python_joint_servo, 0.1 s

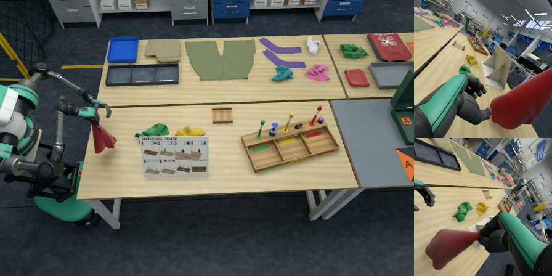R joints 94 19 -52 96 57 -105 30, 516 -18 387, 8 -16 -98, 89 46 0, 0, tips 14 46 123, 21 52 126, 3 46 125, -12 47 122, -28 49 110. L joints 15 79 -28 120 120 -11 26, 485 175 184, 12 -92 -38, -99 -13 0, 36, tips 15 -21 124, 21 -72 125, 4 -73 125, -12 -73 122, -28 -75 109. Torso joints 257. Base. Camera 1069 -1027 1725, 5 53 -84, 100 -9 0
right.servo_j([1.632, 0.334, -0.900, 1.681, 0.995, -1.825, 0.521])
right.gripper.move(0.000)
right.move_thumb(0.014, 0.046, 0.123)
right.move_index(0.021, 0.052, 0.126)
right.move_middle(0.003, 0.046, 0.125)
right.move_ring(-0.012, 0.047, 0.122)
right.move_little(-0.028, 0.049, 0.110)
left.servo_j([0.264, 1.385, -0.483, 2.090, 2.089, -0.188, 0.451])
left.gripper.move(0.036)
left.move_thumb(0.015, -0.021, 0.124)
left.move_index(0.021, -0.072, 0.125)
left.move_middle(0.004, -0.073, 0.125)
left.move_ring(-0.012, -0.073, 0.122)
left.move_little(-0.028, -0.075, 0.109)
torso.move(0.257)
base.move(0.000, 0.000, 0.000)

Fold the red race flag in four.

right.move_thumb(0.020, 0.077, 0.104)
right.move_index(0.019, 0.028, 0.114)
right.move_middle(0.005, 0.037, 0.119)
right.move_ring(-0.012, 0.048, 0.122)
right.move_little(-0.027, 0.049, 0.110)
left.move_thumb(0.015, -0.022, 0.124)
